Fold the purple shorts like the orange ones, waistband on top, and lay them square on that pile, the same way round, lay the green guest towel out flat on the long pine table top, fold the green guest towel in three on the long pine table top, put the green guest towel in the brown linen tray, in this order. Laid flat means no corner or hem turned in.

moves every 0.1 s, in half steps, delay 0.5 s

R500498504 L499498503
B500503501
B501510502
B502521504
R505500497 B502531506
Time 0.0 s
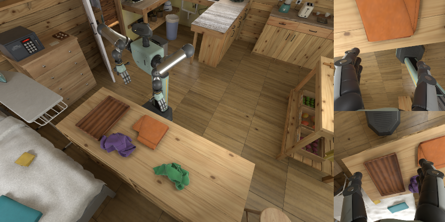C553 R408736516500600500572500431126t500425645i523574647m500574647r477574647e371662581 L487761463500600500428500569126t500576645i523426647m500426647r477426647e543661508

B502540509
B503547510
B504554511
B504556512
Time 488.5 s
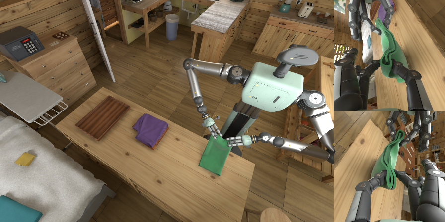C553 R601771392545551427492420440004t500489645i523578645m500511648r477577645e550689504 L626771377414550505548580536004t500507645i523423646m500485648r477422645e753717332

R484446470506510494500 L484446470508490498500
R484448470506510494500 L484448472508490498500
R484448472506510494500 L485446474508490498500
R484446472506510494500 L485444474508490498500e477446488
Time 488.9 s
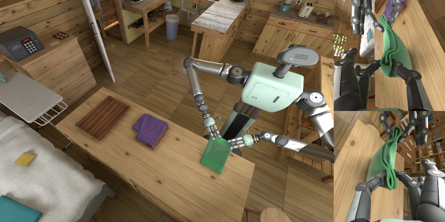C553 R597760386540553425481425437004t500489645i523578645m500511648r477577645e550687505 L623760370415553500546575548004t500507645i523423646m500485648r477422645e750710328

R484446472504510495500 L487444473507490496500
R484444472504508495500 L487446473505492497500
R485444474503506498500 L487446473506494499500
R487444473503504498500 L488444470
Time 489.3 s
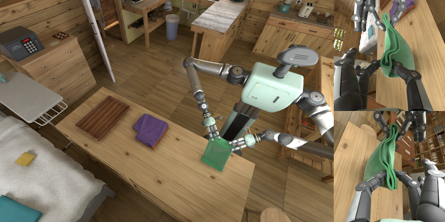C553 R593749379538554425473429435004t500489645i523578645m500511648r477577645e549686504 L618749364416554497544571555004t500507645i523423646m500485648r477422645e745700324

R487446473 L489444472502496499500
R486444476502502499500 L489446472e489458497
R487444477502504499500 L488446475502498499500
R486442476 L488444475502498499500
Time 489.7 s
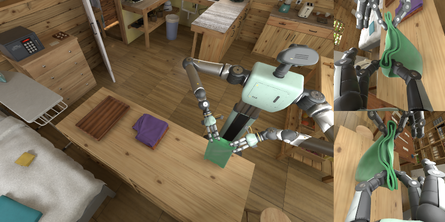C553 R588738372535556425465433434004t500489645i523578645m500511648r477577645e547684500 L615737358417556494541567562004t500507645i523423646m500485648r477422645e741689322

R489446476502502499500 L491448475502496499500
R492452482 L493454479
R496466489 L495466487
R498482497500502500500 L499482494
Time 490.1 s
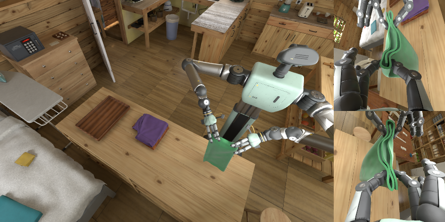C553 R585726366534557425463435434004t500489645i523578645m500511648r477577645e546683495 L611726351418556494540566564004t500507645i523423646m500485648r477422645e739681322

hold
R504496503
hold
R503498501
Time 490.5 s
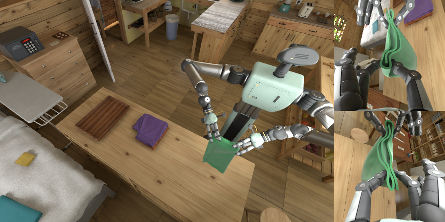C553 R582715361533557425461436434004t500489645i523578645m500511648r477577645e544681489 L608715346418557493539565566004t500507645i523423646m500485648r477422645e737674322

hold
hold
hold
hold
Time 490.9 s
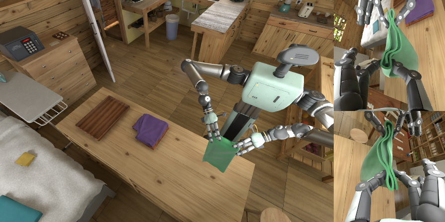C553 R581713360533557425461436434004t500489645i523578645m500511648r477577645e544681489 L607713345418557493539565565004t500507645i523423646m500485648r477422645e736673322

hold
hold
hold
hold
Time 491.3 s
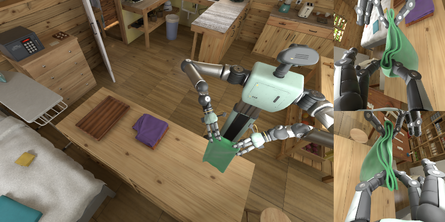C553 R581713360533557425461436434004t500489645i523578645m500511648r477577645e544681489 L607713345418557493539565565004t500507645i523423646m500485648r477422645e737673322

hold
hold
hold
hold
hold
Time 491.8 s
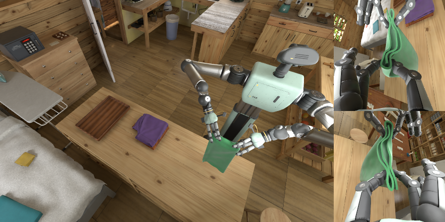C553 R581713360533557425461436434004t500489645i523578645m500511648r477577645e544681489 L607713345418557493539565565004t500507645i523423646m500485648r477422645e737673322

B500498500
B500495500
B500491500
B499487500
B499483500
B499479500
B500475500
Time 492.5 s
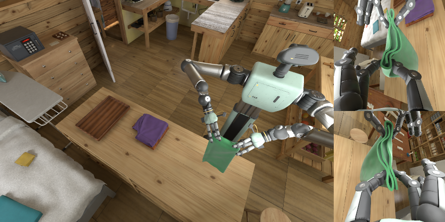C553 R581713360533557425461436434004t500489645i523578645m500511648r477577645e543681489 L607713345418557493539565566004t500507645i523423646m500485648r477422645e736673322

B499472500
B499469500
B499464500
B499461500
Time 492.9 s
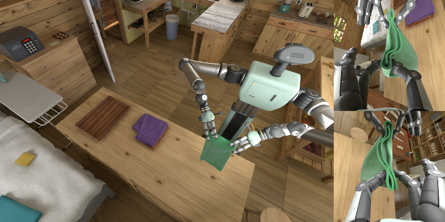C553 R576713364533557425461436434004t500489645i523578645m500511648r477577645e539681491 L602713348418557493539565565004t500507645i523423646m500485648r477422645e732673325

B499459500
B499456500
B499452500
B498449500
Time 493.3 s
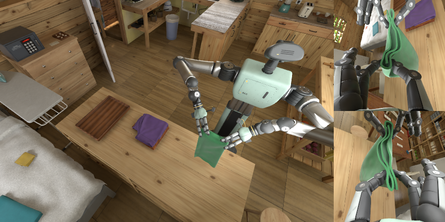C553 R565713370533557425461436434004t500489645i523578645m500511648r477577645e529681498 L591713355418557493539565566004t500507645i523423646m500485648r477422645e722673331

B498446500
B498444500
B499441500
B498440500
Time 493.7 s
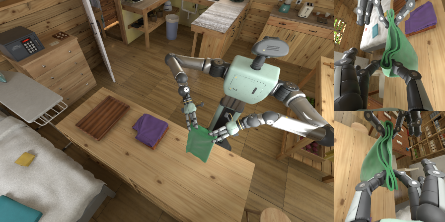C553 R549713380533557425461436434004t500489645i523578645m500511648r477577645e513681507 L575713365418557493539565566004t500507645i523423646m500485648r477422645e706673341

B498438500
B498437500
B498435500
B498433500
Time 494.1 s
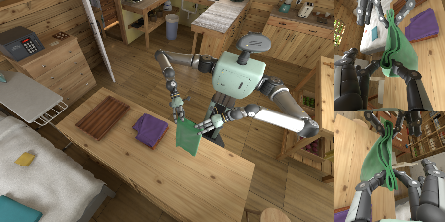C553 R529713393533557425461436434004t500489645i523578645m500511648r477577645e494681519 L555713377418557493539565565004t500507645i523423646m500485648r477422645e686673353

B498433500
B498431499
B498430499
B498431500
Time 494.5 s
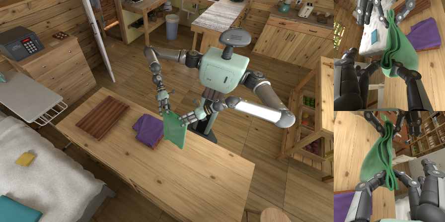C553 R505713407533557425461436434004t500489645i523578645m500511648r477577645e471681533 L531713392418557493539565566004t500507645i523423646m500485648r477422645e664673367

B498430500
B498431500
B498430500
B498432500
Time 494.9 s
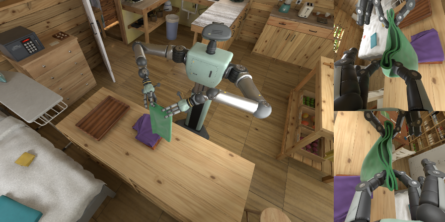C553 R480713423533557425461436434004t500489645i523578645m500511648r477577645e445681549 L506713407418557493539565565004t500507645i523423646m500485648r477422645e638673382

B498432500
B498432500
B498433500
B498436500
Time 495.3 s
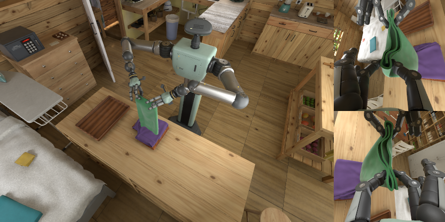C553 R454713439533557425461436434004t500489645i523578645m500511648r477577645e419681565 L480713424418557493539565565004t500507645i523423646m500485648r477422645e612673398

B498436500
B498438500
B498441500
B498443500
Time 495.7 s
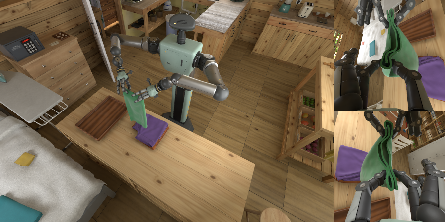C553 R429713454533557425461436434004t500489645i523578645m500511648r477577645e394681581 L455713439418557493539565565004t500507645i523423646m500485648r477422645e587673414

B498445500
B499447500
B499450500
B499454500
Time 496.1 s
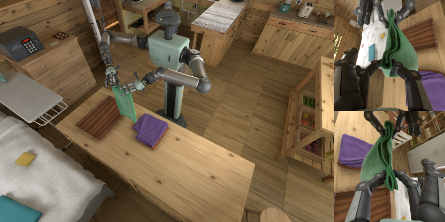C553 R405713469533557425461436434004t500489645i523578645m500511648r477577645e371681595 L431713453418557493539565565004t500507645i523423646m500485648r477422645e563673428

B498457500
B499460500
B499464500
B499467500
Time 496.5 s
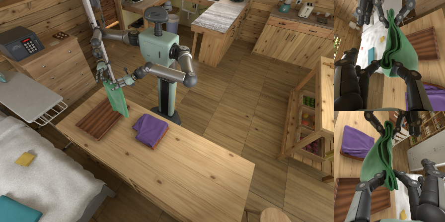C553 R385713481533557425461436434004t500489645i523578645m500511648r477577645e350681608 L411713466418557493539565565004t500507645i523423646m500485648r477422645e543673441

L504498500 B499470500
B499473500
B499476500
B500481500
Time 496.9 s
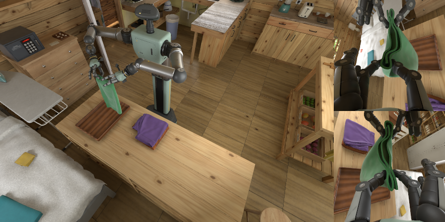C553 R369713491533557425461436434004t500489645i523578645m500511648r477577645e334681618 L396713476418557493539565565004t500507645i523423646m500485648r477422645e527673451

B500485500
B500489500
B499493500
hold
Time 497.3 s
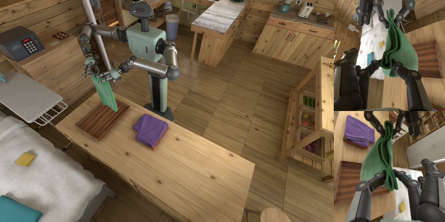C553 R359713497533557425461436434004t500489645i523578645m500511648r477577645e322681625 L385713482418557493539565565004t500507645i523423646m500485648r477422645e515673458

hold
hold
hold
hold
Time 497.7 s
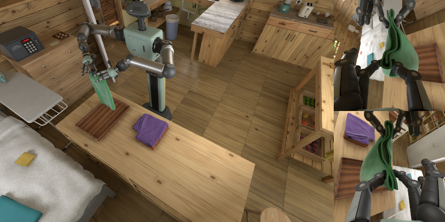C553 R353713500533557425461436434004t500489645i523578645m500511648r477577645e316681628 L380713485418557493539565565004t500507645i523423646m500485648r477422645e509673462

hold
hold
hold
hold
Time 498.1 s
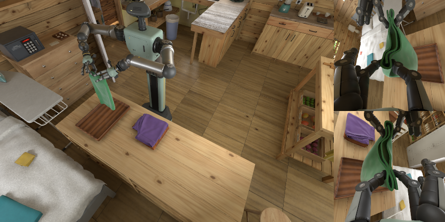C553 R354713501533557425461436434004t500489645i523578645m500511648r477577645e316681629 L380713485418557493539565565004t500507645i523423646m500485648r477422645e509673462

hold
L503498501
R503498501
hold
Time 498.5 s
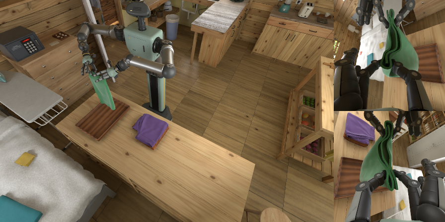C553 R353713501533557425461436434004t500489645i523578645m500511648r477577645e316681629 L380713486418557493539565565004t500507645i523423646m500485648r477422645e509673462

hold
hold
L505498502
hold
hold
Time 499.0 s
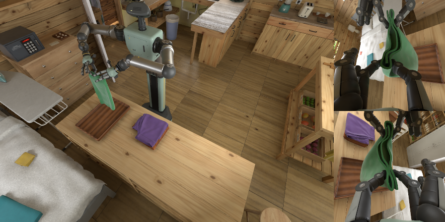C553 R353713501533557425461436434004t500489645i523578645m500511648r477577645e316681629 L379713486418557493539565565004t500507645i523423646m500485648r477422645e508673462

R498498497 L500498496
R490500487 L494498485
R484502475498500501500 L484502472498500501500
R476502465 L476504461
R471504461 L473506455
R470508459498500501500 L473506455498500501500
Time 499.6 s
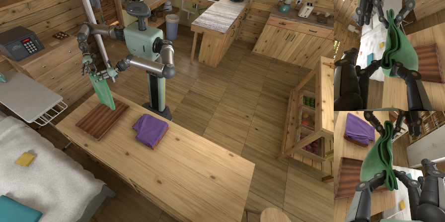C553 R353713501533557425461436434004t500489645i523578645m500511648r477577645e316681629 L380713486418557493539565565004t500507645i523423646m500485648r477422645e509673462

R472510458 L474508457e481508499
R473510460498502501500 L474510457499498503500
R473512460497502504500 L474510457
R475514459 L476512456497500502500
